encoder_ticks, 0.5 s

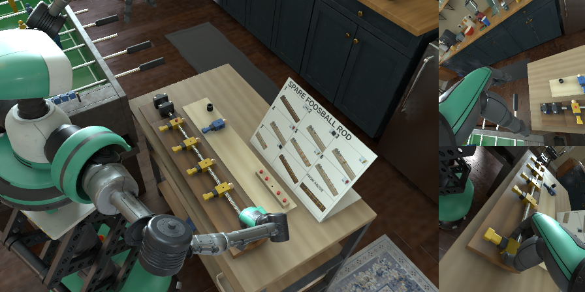R joints 66 110 -90 91 143 -66 -109, 271 -541 835, 0 -1 -100, 38 92 0, 15, tips 15 25 124, 15 66 125, 7 45 63, -10 43 56, -22 42 51. L joints 113 21 -53 86 65 -115 53, 509 64 1270, 0 0 -100, -100 0 0, 96, tips 15 12 123, 21 -106 124, 4 -106 125, -13 -107 122, -28 -104 102. Torso joints 233. Base. Camera -204 -790 1890, 51 39 -77, 60 -80 0
2793,3298,1029,3080,3671,1298,807,15,15,25,124,15,66,125,7,45,63,-10,43,56,-22,42,51,3331,2289,1441,3029,2789,744,2649,96,15,12,123,21,-106,124,4,-106,125,-13,-107,122,-28,-104,102,233,0,0,2048

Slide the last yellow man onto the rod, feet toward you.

2792,3301,1032,3099,3666,1308,820,0,17,46,118,18,47,119,7,45,63,-10,42,56,-21,41,51,3331,2290,1441,3029,2790,743,2649,96,15,12,123,21,-106,124,4,-106,125,-13,-107,122,-28,-104,102,233,0,0,2048
